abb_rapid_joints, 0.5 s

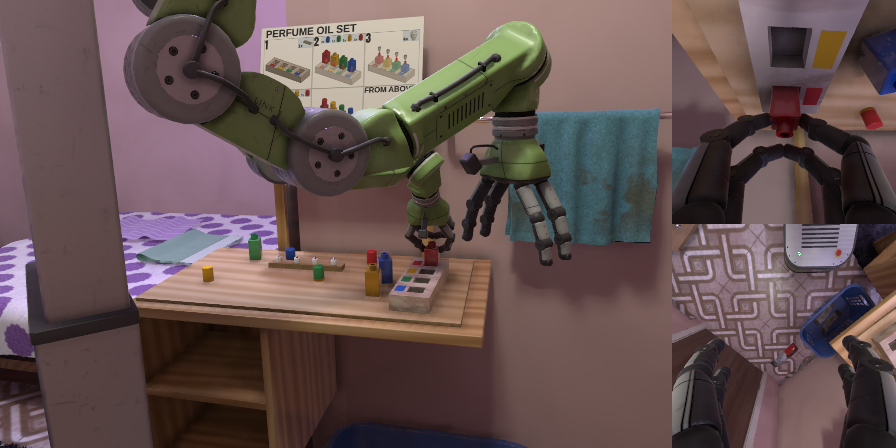R joints 3 -31 77 69 118 149 25, 459 -237 240, 2 0 -100, -1 100 0, 126, tips 18 -74 147, 18 74 147, -18 74 147, -18 -74 147. L joints -7 20 9 61 130 78 123, 675 218 96, 43 39 -82, -67 75 0, 25, tips 18 21 146, 18 -20 145, -18 -5 140, -18 5 140. Torso joints 829. Base. Camera -131 -801 472, 46 85 -24, 87 -48 -4
T_ROB_R: MoveAbsJ [3.2,-30.8,77.2,69.0,118.4,148.9,24.8], vmax, fine, tool0;
T_ROB_R: g_MoveTo 126.1;
T_ROB_R: Set_thumb [18.4,-74.0,146.6];
T_ROB_R: Set_index [18.4,73.7,146.7];
T_ROB_R: Set_middle [-18.4,73.7,146.7];
T_ROB_R: Set_ring [-18.4,-73.8,146.7];
T_ROB_L: MoveAbsJ [-7.1,19.7,8.8,60.8,130.3,78.2,123.3], vmax, fine, tool0;
T_ROB_L: g_MoveTo 25.3;
T_ROB_L: Set_thumb [18.4,21.0,145.9];
T_ROB_L: Set_index [18.4,-20.3,145.4];
T_ROB_L: Set_middle [-18.4,-5.3,139.9];
T_ROB_L: Set_ring [-18.4,5.0,140.0];
Set_torso [829.2];
Set_base [0.0,0.0,0.0];

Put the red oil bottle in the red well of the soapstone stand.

T_ROB_R: MoveAbsJ [3.2,-31.1,77.3,69.3,118.4,148.9,24.8], vmax, fine, tool0;
T_ROB_R: Set_thumb [18.4,-73.8,146.7];
T_ROB_R: Set_index [18.4,73.6,146.7];
T_ROB_R: Set_middle [-18.4,73.6,146.7];
T_ROB_R: Set_ring [-18.4,-73.6,146.7];
T_ROB_L: MoveAbsJ [-7.1,20.0,8.1,60.1,130.6,76.7,124.5], vmax, fine, tool0;
T_ROB_L: g_MoveTo 10.5;
T_ROB_L: Set_thumb [18.4,-4.8,133.8];
T_ROB_L: Set_index [18.4,14.7,127.3];
T_ROB_L: Set_middle [-18.4,12.5,129.3];
T_ROB_L: Set_ring [-18.4,-12.8,128.9];
Set_base [-6.3,6.5,-0.5];
